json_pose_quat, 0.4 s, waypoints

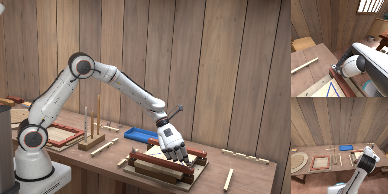R 427 -574 130, 25 -40 -88, -85 -53 0, 0, tips 23 56 177, 24 75 178, 9 64 89, -15 61 79, -32 59 72. Base. Camera -841 -907 790, 88 39 -27, 42 -91 6
{"arm": {"position": [0.427, -0.574, 0.130], "rotation": [0.116, 0.848, -0.471, 0.213], "gripper": 0.000, "thumb": [0.023, 0.056, 0.177], "index": [0.024, 0.075, 0.178], "middle": [0.009, 0.064, 0.089], "ring": [-0.015, 0.061, 0.079], "little": [-0.032, 0.059, 0.072]}, "base": [0.000, 0.000, 0.000]}

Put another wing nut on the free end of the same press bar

{"arm": {"position": [0.426, -0.577, 0.129], "rotation": [0.101, 0.878, -0.416, 0.215], "thumb": [0.024, 0.074, 0.171], "index": [0.027, 0.057, 0.171], "little": [-0.031, 0.059, 0.072]}}
